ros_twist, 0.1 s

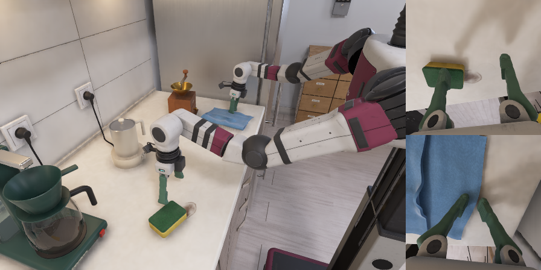R 519 -422 18, 14 -2 -99, -16 -99 0, 20. L 561 212 56, 0 0 -100, 0 -100 0, 100. Camera 286 698 613, 28 -79 -55, -94 -33 0

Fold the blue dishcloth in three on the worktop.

right_twist: {linear: {x: 0.003, y: 0.014, z: -0.002}, angular: {x: 0.00, y: 0.00, z: 0.00}}
right_gripper: {position: 0.008}
left_twist: {linear: {x: 0.000, y: 0.000, z: 0.000}, angular: {x: 0.00, y: 0.00, z: 0.00}}
left_gripper: {position: 0.100}
